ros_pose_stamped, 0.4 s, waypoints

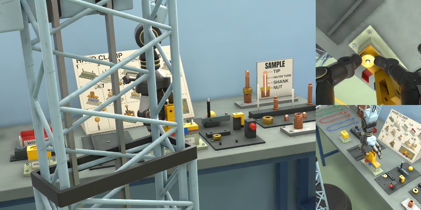R 285 -367 94, 0 0 -100, 39 -92 0, 20, tips 0 -24 175, 30 95 176, 0 19 178, -30 100 174. Camera -952 478 585, 79 -55 -28, -59 -81 -7
pose: {position: {x: 0.2845, y: -0.3667, z: 0.0941}, orientation: {x: 0.980, y: 0.197, z: -0.002, w: 0.001}}
gripper: {position: 0.0201}
thumb: {thumb_x: 0.0000, thumb_y: -0.0239, thumb_z: 0.1747}
index: {index_x: 0.0303, index_y: 0.0952, index_z: 0.1759}
middle: {middle_x: 0.0000, middle_y: 0.0194, middle_z: 0.1777}
ring: {ring_x: -0.0303, ring_y: 0.1003, ring_z: 0.1739}

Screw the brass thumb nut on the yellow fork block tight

pose: {position: {x: 0.2833, y: -0.3663, z: 0.0940}, orientation: {x: 0.986, y: 0.169, z: -0.001, w: 0.002}}
gripper: {position: 0.0072}
thumb: {thumb_x: 0.0000, thumb_y: -0.0221, thumb_z: 0.1740}
index: {index_x: 0.0303, index_y: 0.0964, index_z: 0.1756}
middle: {middle_x: 0.0000, middle_y: 0.0153, middle_z: 0.1763}
ring: {ring_x: -0.0303, ring_y: 0.1004, ring_z: 0.1737}
